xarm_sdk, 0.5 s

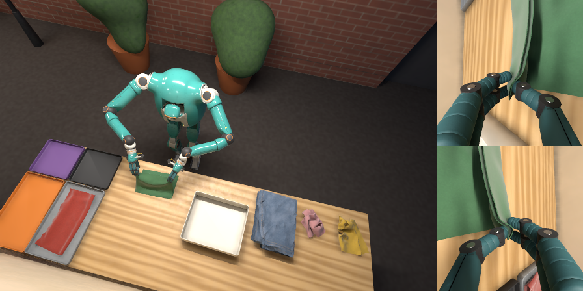R 603 -118 928, 67 35 -65, 70 0 72, 0, tips 0 -6 147, 12 4 147, -12 5 148. L 591 116 925, 67 -34 -66, -70 0 -71, 0, tips 0 6 147, 12 -6 147, -12 -4 147. Base. Camera 1099 491 2483, -48 -7 -87, -23 97 5
right.set_servo_cartesian([602.8, -118.2, 928.1, 132.4, -13.8, 105.0])
right.set_gripper_position(0)
right.move_thumb(0.0, -5.8, 146.5)
right.move_index(11.5, 4.1, 147.5)
right.move_middle(-11.5, 5.5, 147.9)
left.set_servo_cartesian([591.1, 116.0, 924.5, -132.6, -13.7, -104.4])
left.set_gripper_position(0)
left.move_thumb(0.0, 6.0, 146.5)
left.move_index(11.5, -5.6, 147.4)
left.move_middle(-11.5, -4.1, 147.1)
base.move(0.0, 0.0, 0.0)

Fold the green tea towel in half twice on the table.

right.set_servo_cartesian([554.7, -119.3, 868.6, 137.8, -15.1, 103.5])
right.move_thumb(0.0, 22.8, 128.4)
right.move_index(11.5, -19.6, 134.3)
right.move_middle(-11.5, -18.5, 134.6)
left.set_servo_cartesian([543.2, 113.6, 869.3, -138.0, -15.0, -103.0])
left.move_thumb(0.0, -23.2, 128.3)
left.move_index(11.5, 16.8, 135.2)
left.move_middle(-11.5, 18.5, 134.9)
base.move(0.2, 0.0, 0.0)
